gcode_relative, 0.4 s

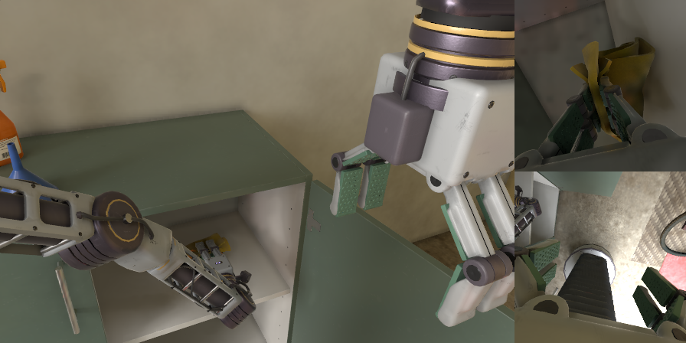R 507 29 1100, 0 0 -100, 0 -100 0, 112. L 531 669 570, 2 100 -8, -1 -8 -100, 10. Camera 298 -137 1306, 37 78 -50, 91 -41 4

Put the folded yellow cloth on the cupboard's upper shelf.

T1 G91 G1 X0.0 Y-0.1 Z0.0 A0.0 B0.0 C0.0 S112.0
T2 G91 G1 X-1.4 Y-45.1 Z-23.0 A-6.0 B-0.1 C0.1 S5.6
